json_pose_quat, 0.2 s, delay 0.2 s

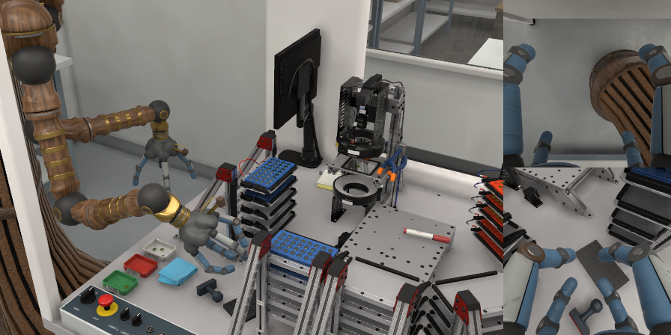R 571 -696 947, 73 -17 -66, -62 -57 -54, 56, tips 0 -37 179, 38 0 179, 0 38 178, -38 0 179. L 440 13 803, 0 0 -100, 0 -100 0, 195, tips 0 110 179, 110 0 179, 0 -110 179, -110 0 179. Camera 320 -1953 1950, 20 85 -49, 97 -23 -1
{"right": {"position": [0.571, -0.696, 0.947], "rotation": [0.117, -0.795, 0.446, -0.394], "gripper": 0.056, "thumb": [0.000, -0.037, 0.179], "index": [0.038, 0.000, 0.179], "middle": [0.000, 0.038, 0.178], "ring": [-0.038, 0.000, 0.179]}, "left": {"position": [0.440, 0.013, 0.803], "rotation": [0.001, -1.000, 0.000, 0.001], "gripper": 0.195, "thumb": [0.000, 0.110, 0.179], "index": [0.110, 0.000, 0.179], "middle": [0.000, -0.110, 0.179], "ring": [-0.110, 0.000, 0.179]}}

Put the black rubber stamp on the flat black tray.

{"right": {"position": [0.545, -0.689, 0.941], "rotation": [0.067, -0.801, 0.514, -0.299], "thumb": [0.000, -0.038, 0.179]}, "left": {"rotation": [0.001, -1.000, 0.000, 0.000]}}
